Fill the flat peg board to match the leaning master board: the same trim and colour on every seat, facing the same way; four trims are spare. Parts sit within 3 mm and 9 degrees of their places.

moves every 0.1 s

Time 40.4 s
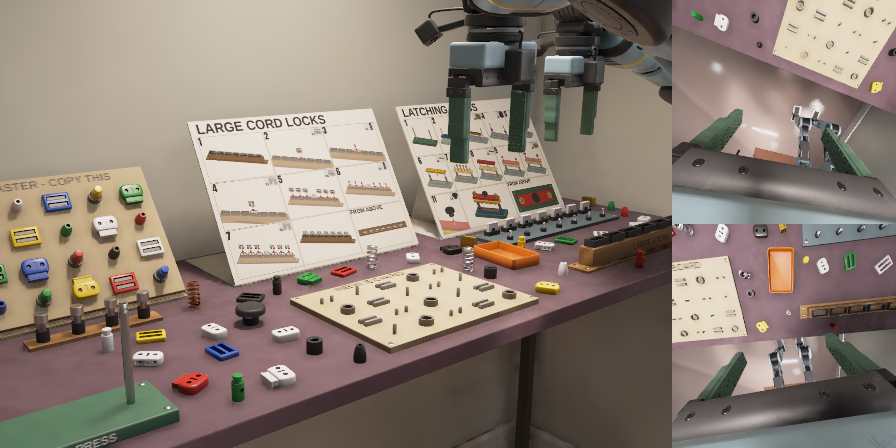C514 R598543551500600500571500570110e661521580 L547538464500600500571500571110e557490388

L500500500500500500460
L499505499503498501460
L497514497507495502460
L496522494511493502460
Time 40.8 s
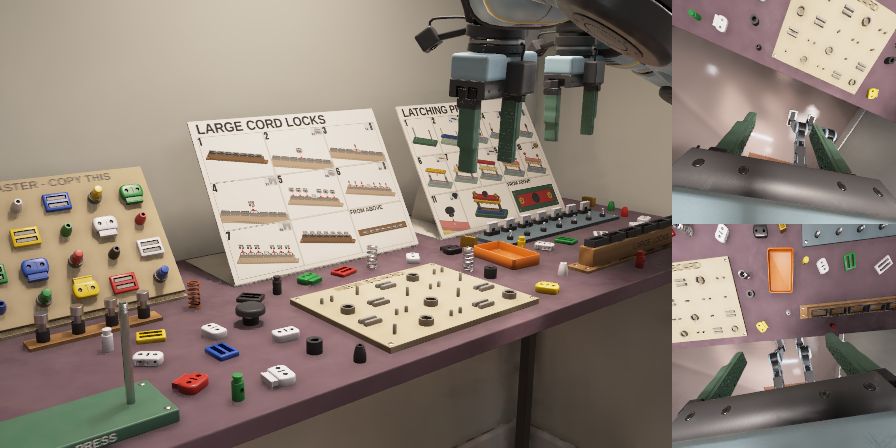C514 R598543551500600500571500570110e661521580 L546542463498600507567496574067e557494385

L495528492514491503460
L494532492515491503468
L494535492515491502500
L494536493514492501500
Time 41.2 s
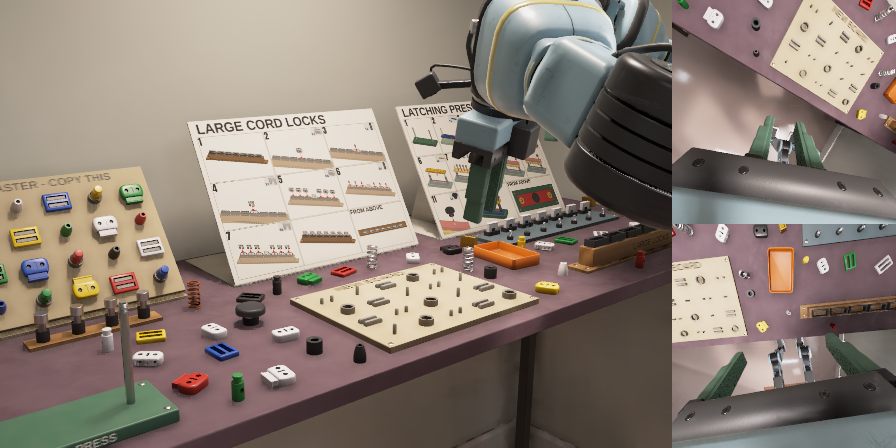C514 R598543551500600500571500570110e661521580 L544554460492596526558483580028e556521371

L492535492514492501500e512589484
L488534491515491500500e524581486
L483534489515491500500e534573488
L478532490515491500500
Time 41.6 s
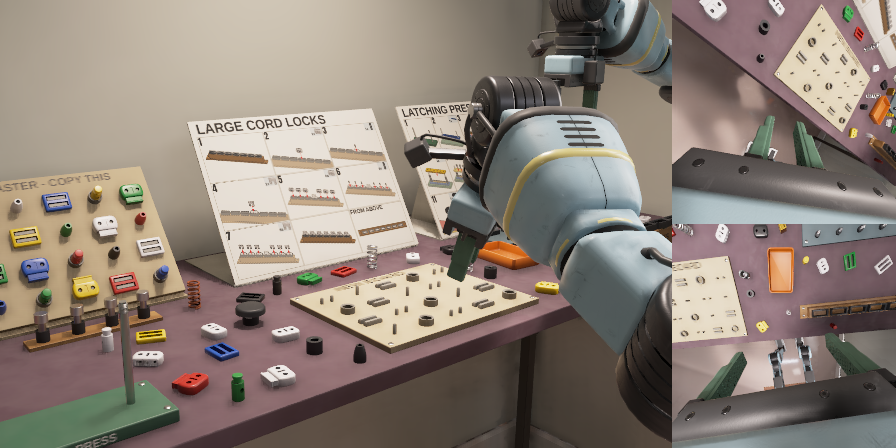C514 R598543551500600500571500570110e661521580 L538571456486586548547462580028e565557365

L473528491516492499500
L469524492513492498500
L465520491506492496500
L462516490498492494500
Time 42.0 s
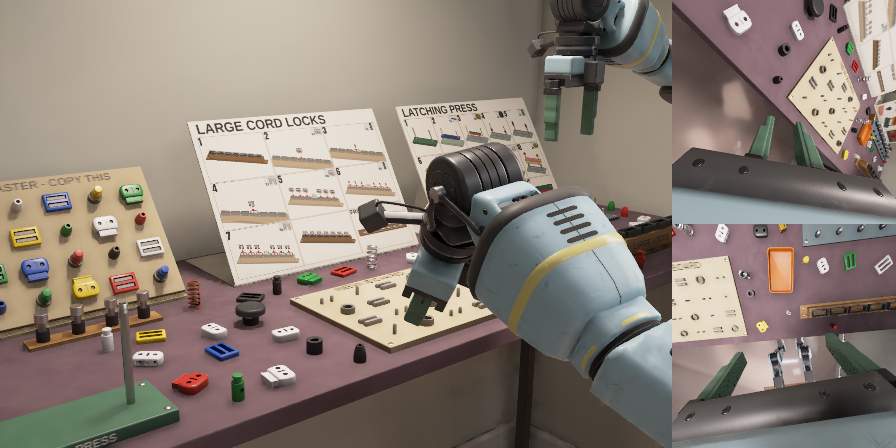C514 R598543551500600500571500570110e661521580 L523581451484579558534449579028e576573365

L461511489492492493500
L461507490488492492500
L461505491486491492500
L464503492487492493500
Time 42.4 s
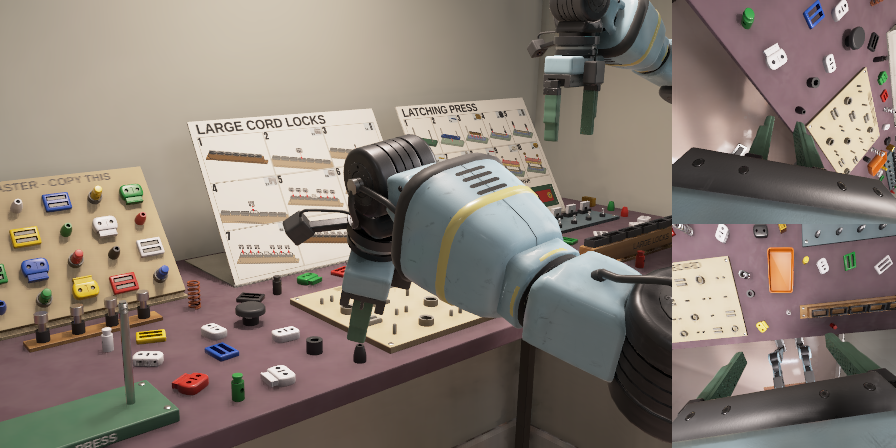C514 R598543551500600500571500570110e661521580 L506585447488590541518461590028e563557367

L473501494491494495500
L480499496494495497500
L484500495495496497500e488435506
L483499495495496497500e489429514
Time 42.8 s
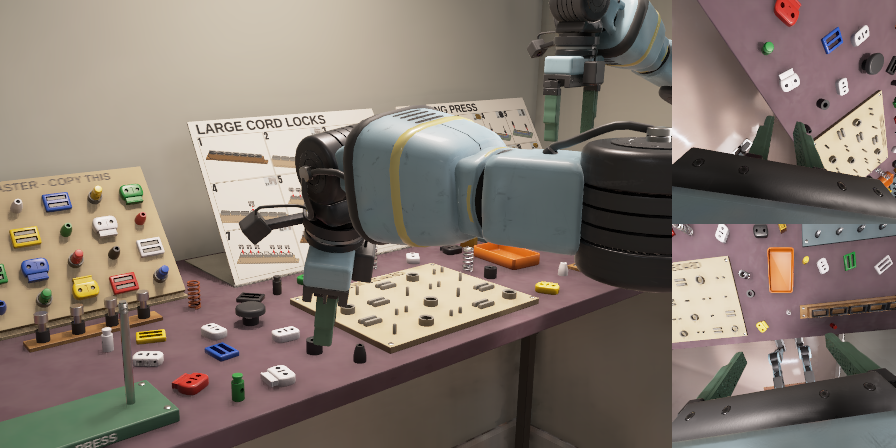C514 R598543551500600500571500570110e661521580 L497585444491595531509470595028e555532370

L481500497494496498500e488441525
L476501497492495497500
L470500494490493495500
L467502493488492495500
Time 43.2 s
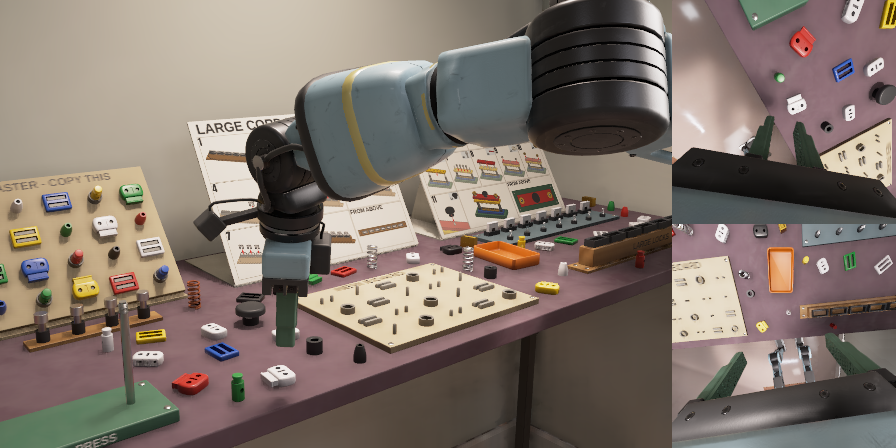C514 R598543551500600500571500570110e661521580 L486585442495598518499482598028e549511385

L466505493486491495500
L471509495488492496500
L478513497491494497500
L486512497494496499500
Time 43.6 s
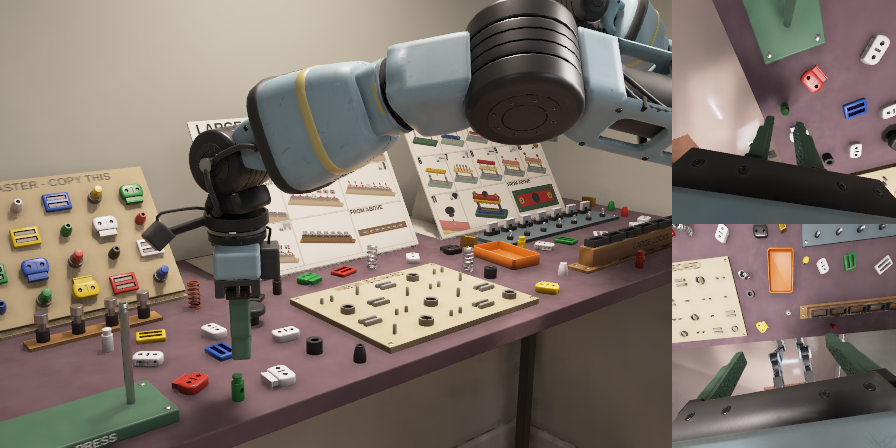C514 R598543551500600500571500570110e661521580 L474590440500600501488499599028e541511406

L494508499
L499504500
hold
hold
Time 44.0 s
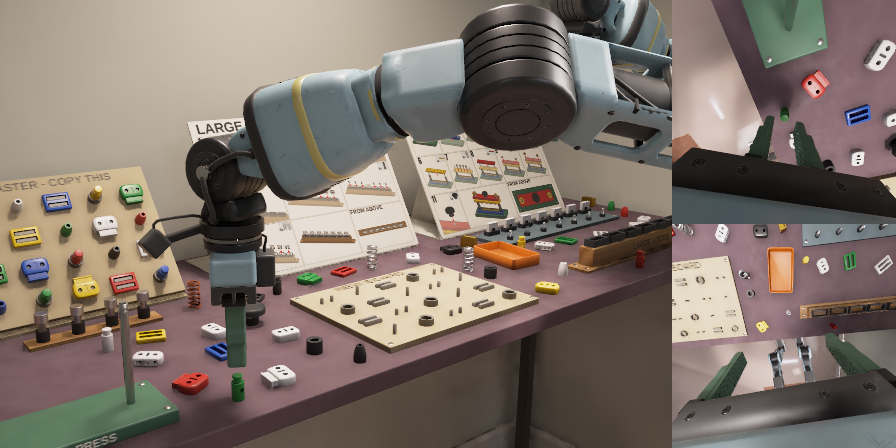C514 R598543551500600500571500570110e661521580 L473591440500600500487500599028e540512409

L500502500
L500511500
L500520501
L499522500
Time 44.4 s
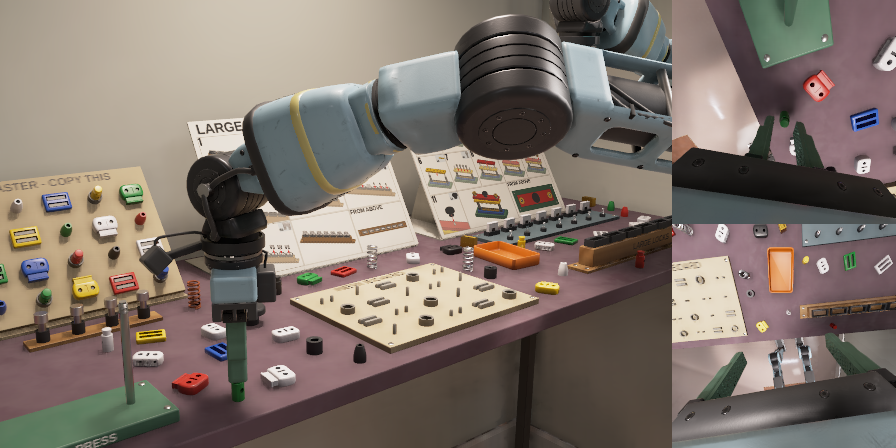C514 R598543551500600500571500570110e661521580 L473597440500600500487500599028e539514410

L499517500
L500510500
L499505501500500500500
hold
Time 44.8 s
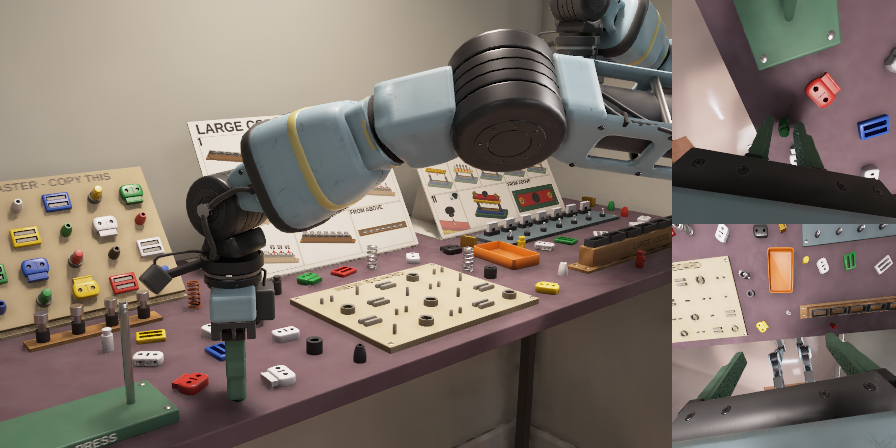C514 R598543551500600500571500570110e661521580 L473601440500600500487500599028e539517411

L500501500
hold
L500500500500500500480
L500500500
hold
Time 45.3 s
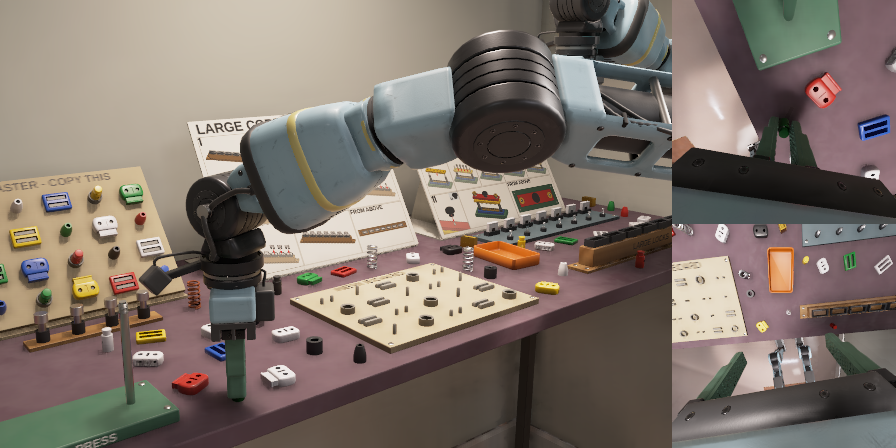C514 R598543551500600500571500570110e661521580 L473601440500600500487500599014e538517411

hold
L500494500
L499485500500500500494
L500474501
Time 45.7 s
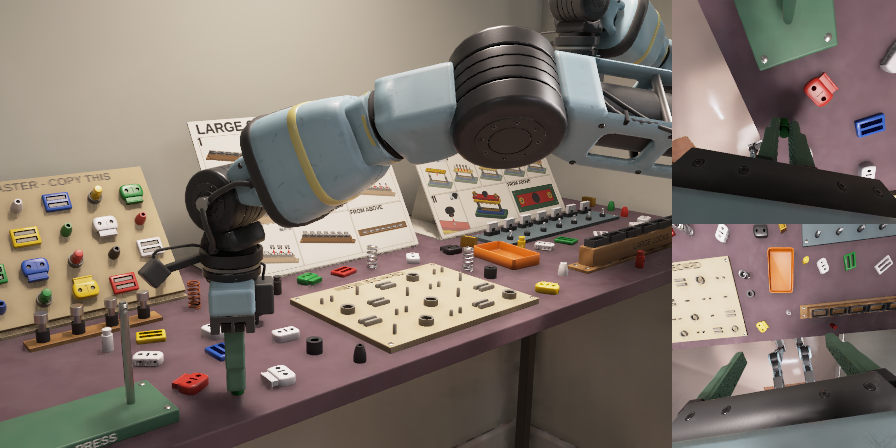C514 R598543551500600500571500570110e661521580 L473599440500600500487500599014e539516411

L502465502
L506465504
L511473507
L510483507
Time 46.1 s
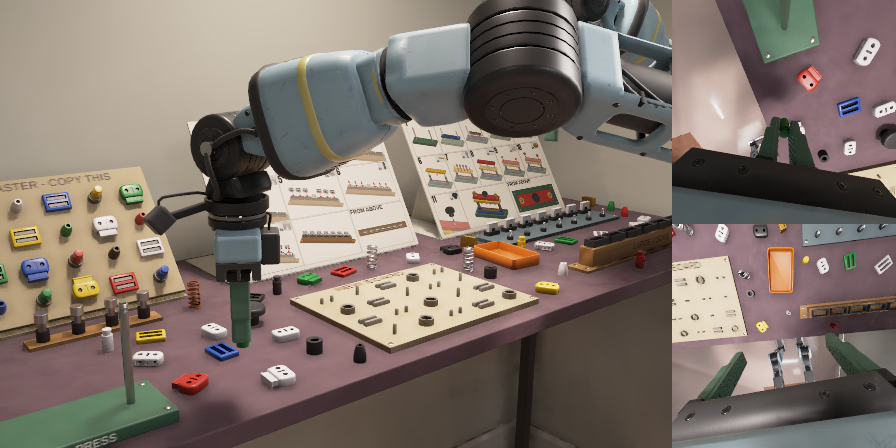C514 R598543551500600500571500570110e661521580 L475584442500600500487500599014e541508407

L505493504
hold
hold
hold
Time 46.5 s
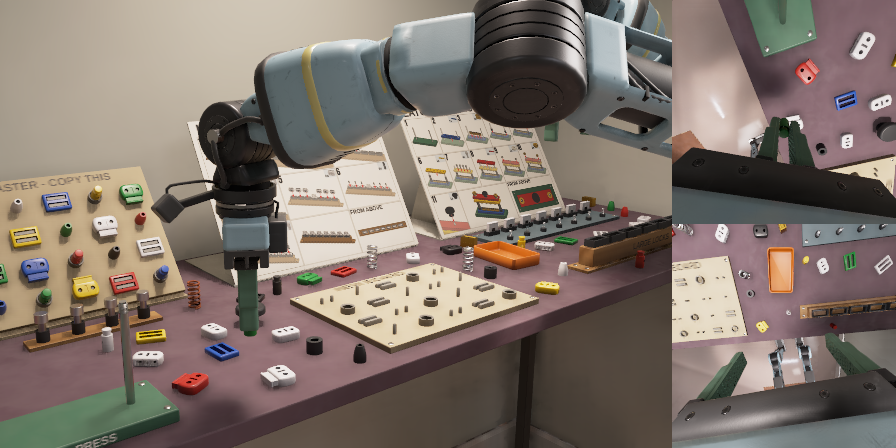C514 R598543551500600500571500570110e661521580 L477583443500600500487500599014e542507407

R506503508499496499460 L507500499504501501500
R513507517499491499460e519495511 L516500497508501503500e510495467
R520511526499488498460e532488517 L529500496512502504500e517500448
R525513533498486498460e537486517 L539499498514503504500e521521434
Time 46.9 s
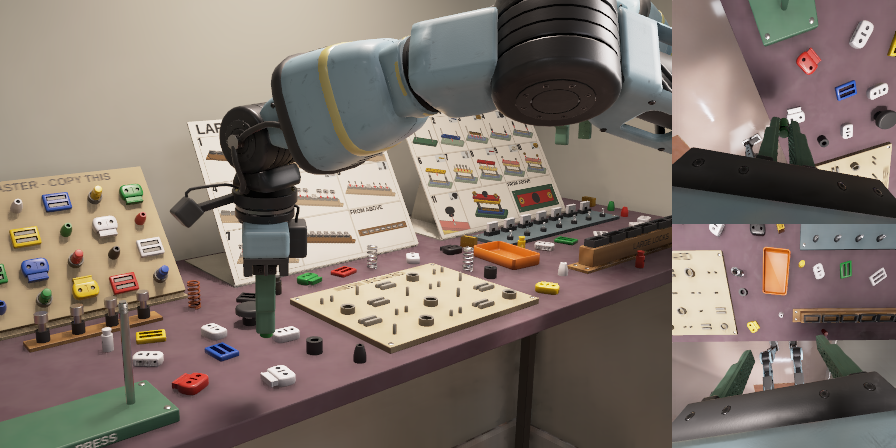C514 R601545556502600499564500577086e669519585 L481583442497600508488492599014e546506393

R523512533498487498460e534488514 L538500503513503503500e520543438
R519510530499489498466e528490509 L533500507511502503500e517553453
R517510531499489498500e525491507 L531500510510502503500
R521511537499488498500e528491507 L534500520512503504500
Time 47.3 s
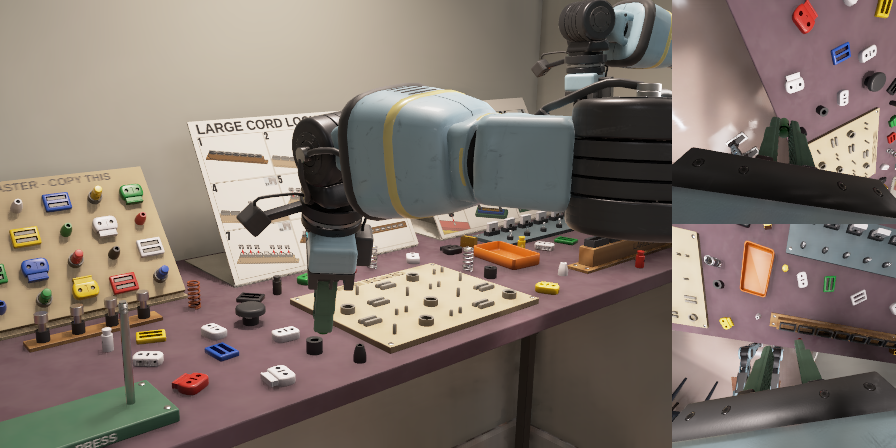C514 R611551570505600497548500588030e682515590 L497582444491596527493473596014e555529371

R527512543499486497500e527496507 L537500530513502504500
R529515544499485497500e528507508 L535500535508502503500
R528518542499485497500e523511507 L530501536502503502500
R521513533499488497500 L521499529498502500500
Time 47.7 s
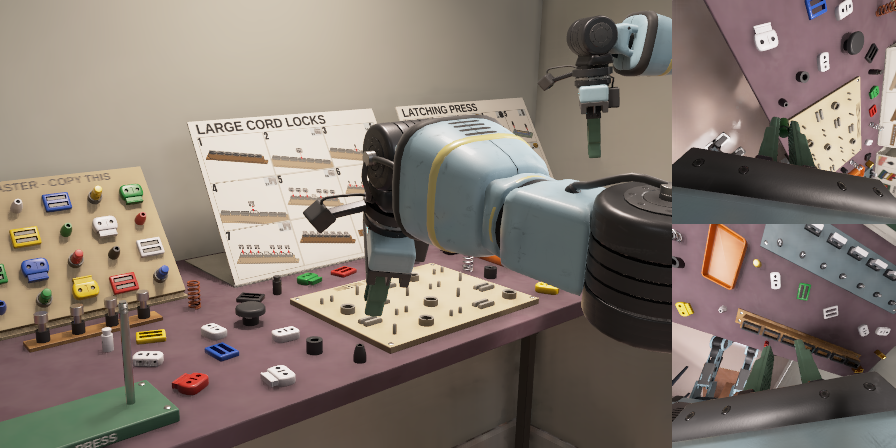C514 R624558591510599497526500597030e694516593 L514582460487591540500459591014e556538369

R515508522500492498500 L512500519495501498500
R511505517500494499500 L508500515494501498500
R511506517500494499500 L508501516494501498500
R512507519500493498500 L510500519493501498500
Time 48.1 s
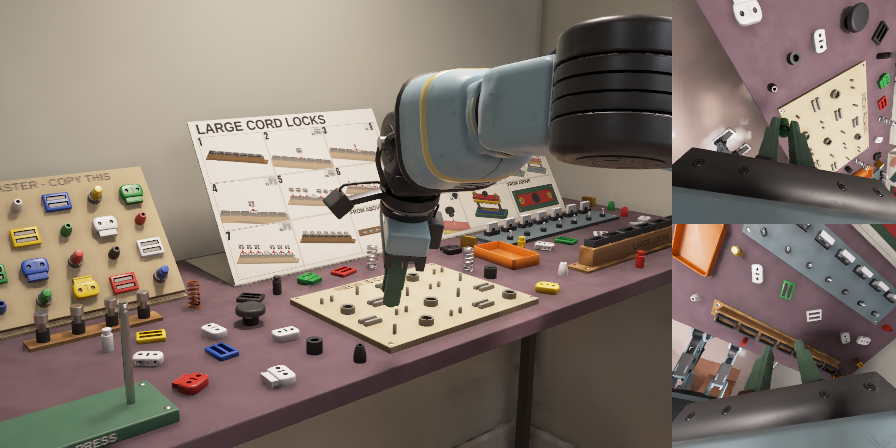C514 R629561600513599497515501599030e698518594 L519582468490594533500467594014e552512380

R519511529500490498500 L515499527490502498500
R527516540500487497500e518506502 L521500536487503497500
R531519545501485497500e518505502 L525503541485503497500
R530519545501484497500 L523508540485503497500
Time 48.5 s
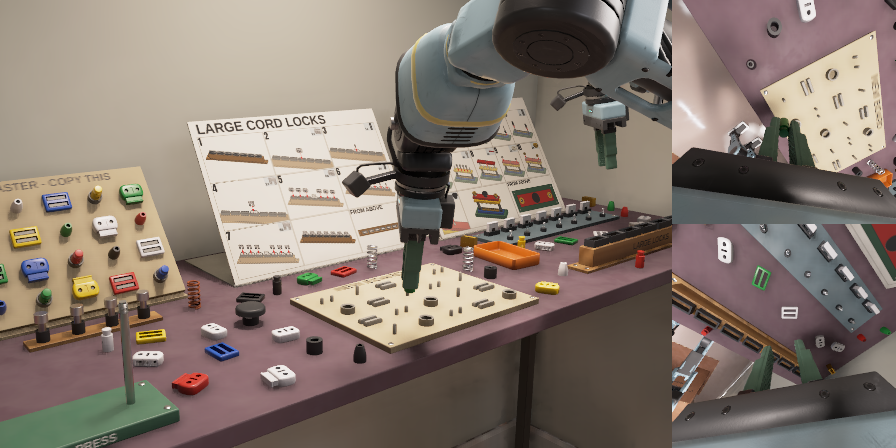C514 R640567616517599501496500600030e705521595 L527583482494599514503486599014e547495407

R529518544500484497500 L517514531487503496500e492502556
R529516543501485497500 L511518519491502497500e489519534
R529516543502485497500 L505517507496501498500e491519514
R528517545502484497500 L502512501499500500500e495512503
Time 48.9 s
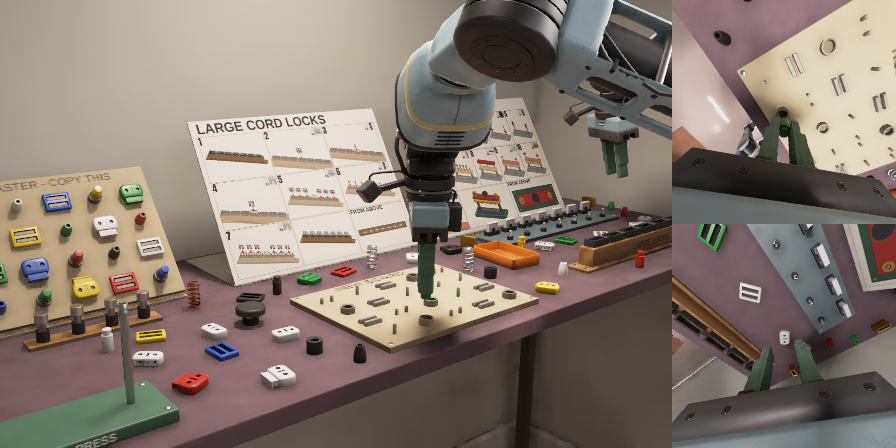C514 R653575636521598506473500596030e709524596 L533590492499600500506500600014e543499424

R528516546501484497500 L501507499
R527515546502484497500 L500505499
R527517544502484497500
R526518541502485497500 L500501500
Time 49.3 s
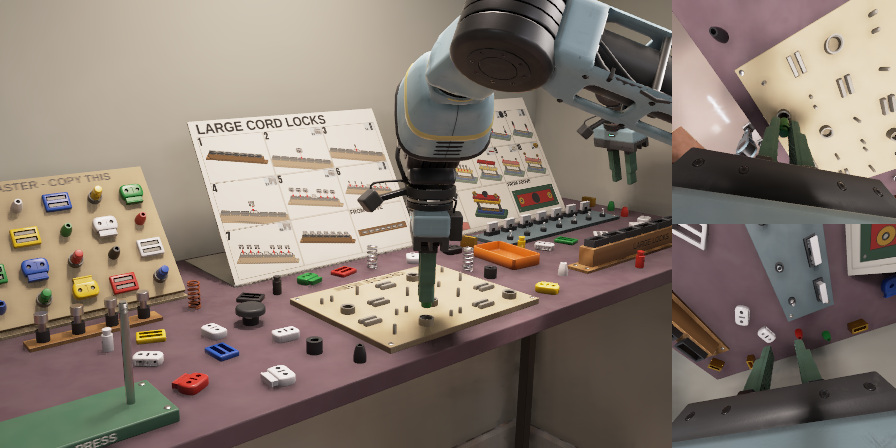C514 R664581654523597512453501588030e708528596 L533592492499600500505500600014e542501424

R519519530502488498500
R510519519502491499500
R503514509502495499500
R500507503
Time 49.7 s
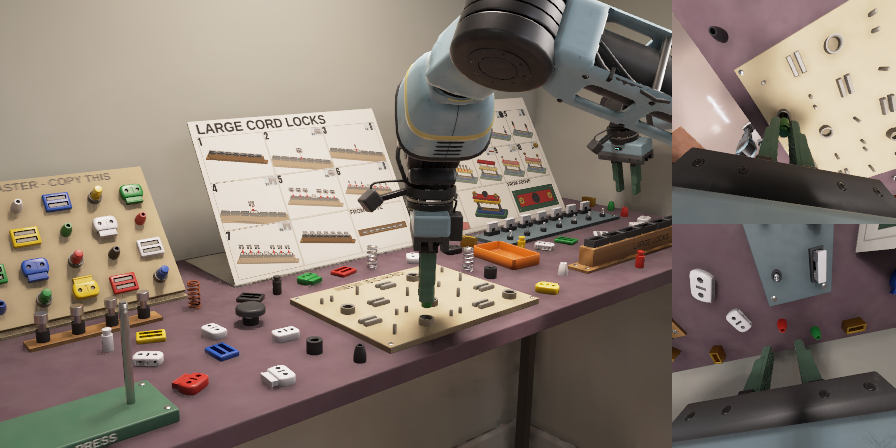C514 R671590665524596517439500579030e706532596 L533592492499600500505500600014e542501424

hold
hold
hold
R498514499 L500505499500501500500
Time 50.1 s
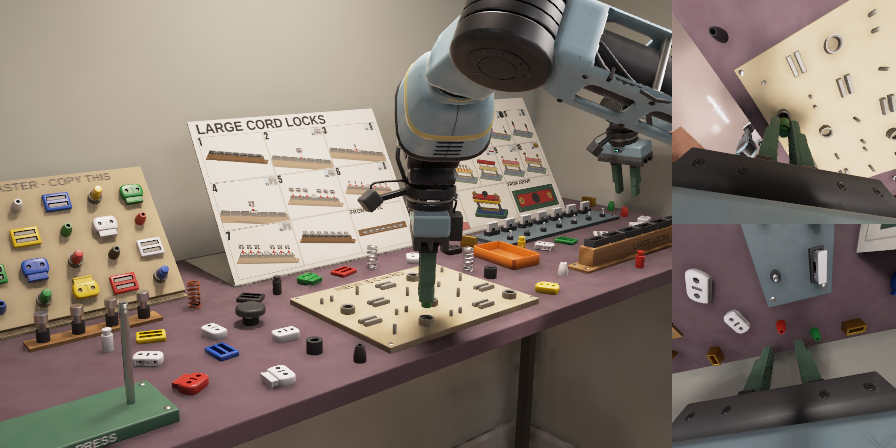C514 R671591666524595518439500579030e706532596 L533592492499600500505500600014e542501424

R497526499 L501510498
R498526500 L501511499500501500500
R499518500 L501509499
R499512500 L501507499
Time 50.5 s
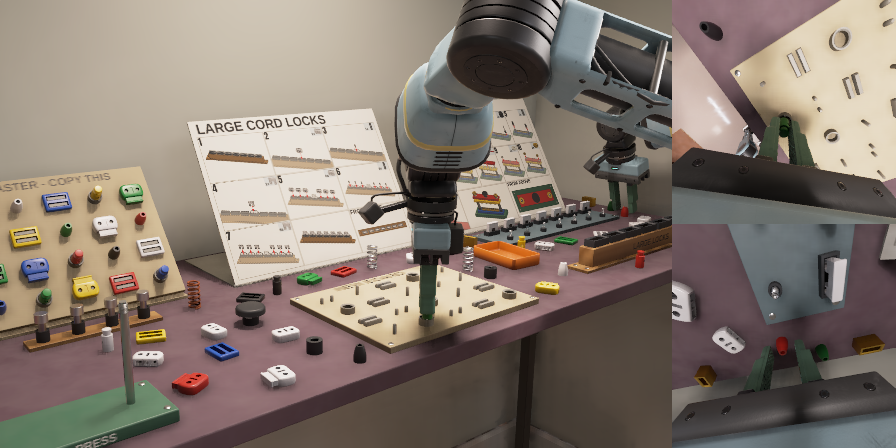C514 R670601665524595518439500579030e705537596 L533596491499600500507500600014e542502425

R499508500 L500506500
R499505500 L500508499
R500502500 L500508499
L501504499
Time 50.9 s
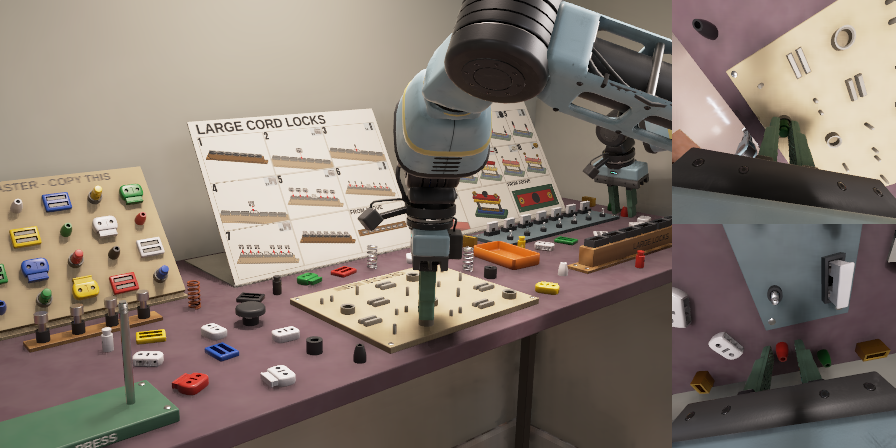C514 R670603665524595518439500579030e704538596 L533599491499600500507500600014e541503426

hold
hold
hold
R500500500500500500479 L500502499500500499514
L500502499500500499510
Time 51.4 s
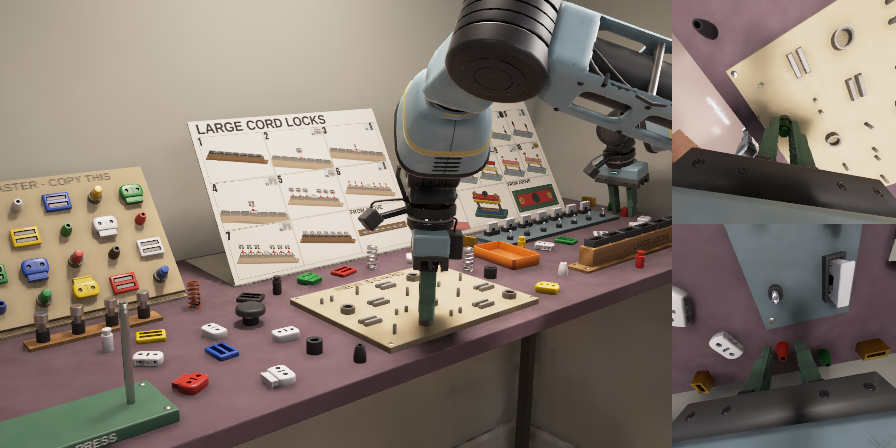C514 R670603665524595518439500579030e704538596 L533599491499600500507500600022e541503426

L500500499
hold
hold
R500500500500500500494
R500495499 L500496500
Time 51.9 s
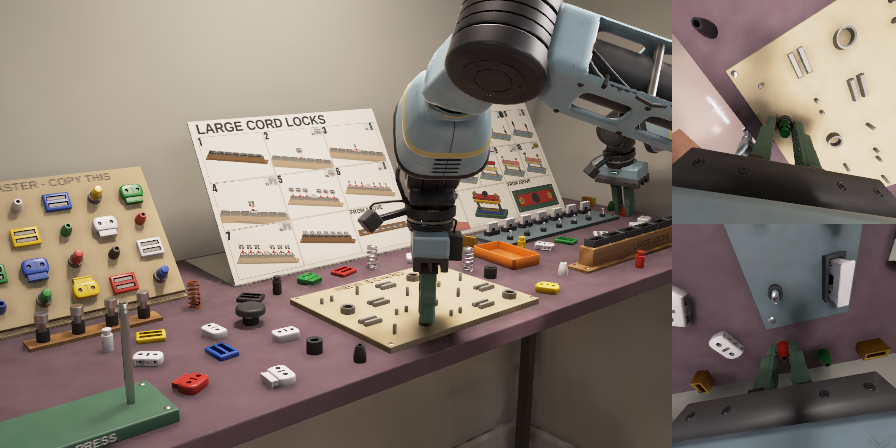C514 R670603665524595518439500579015e704538596 L533599491499600500507500600024e541504425

R500485498 L501490501
R500474498 L502483502
R498466497e503481501 L503477503
R495465495 L505477506e503492498
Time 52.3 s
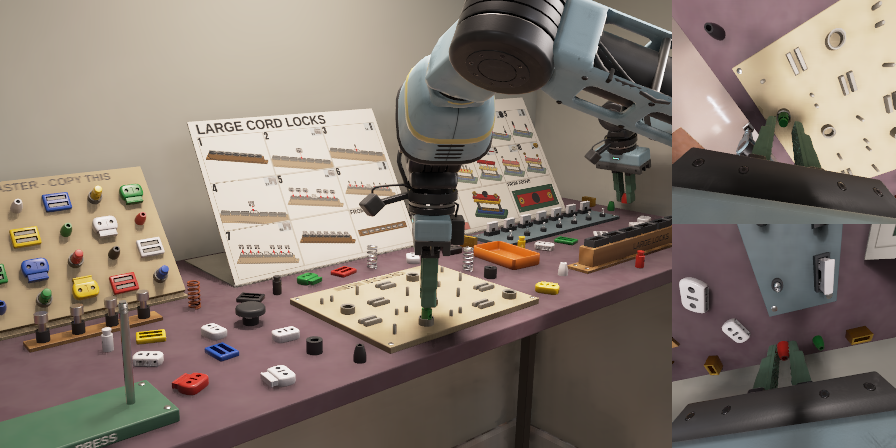C514 R670593664524595518439500579015e706533596 L534592492499600500507500600024e542500424

R491473491 L509481509e501497499
R492485491 L509489508e499502501
R496494495 L505496504e499502501
Le500501501
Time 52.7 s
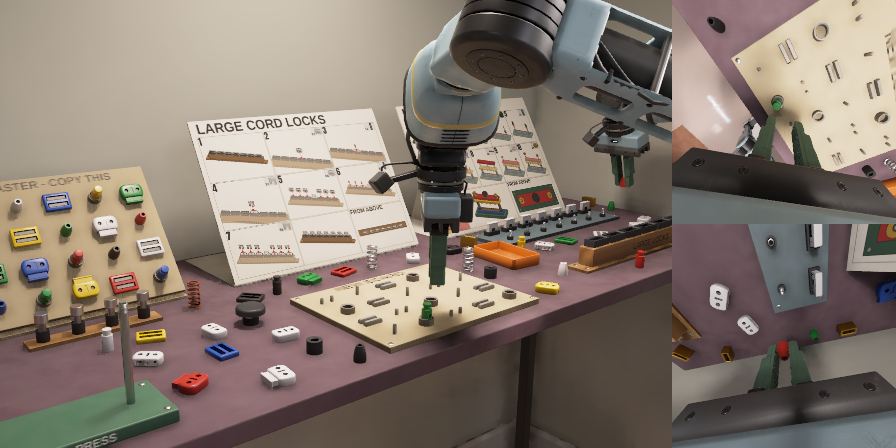C514 R667585661524595518439500579015e707529596 L537586495499600500507500600024e543500424

R500500500
hold
L500499500
R499500499500499500500
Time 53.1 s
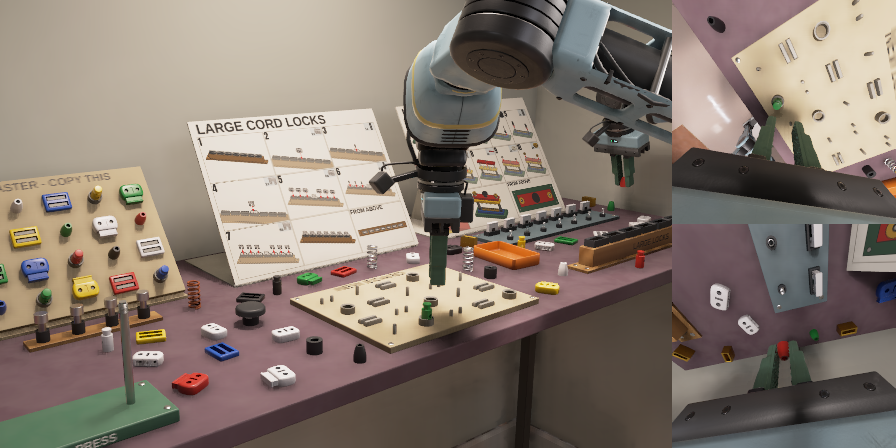C514 R667584661524595518439500579015e707529596 L537586495499600500507500600024e543500424

R493501493500495500500
R486501486500491500500
R477500478500487500500
R470499470499485500500
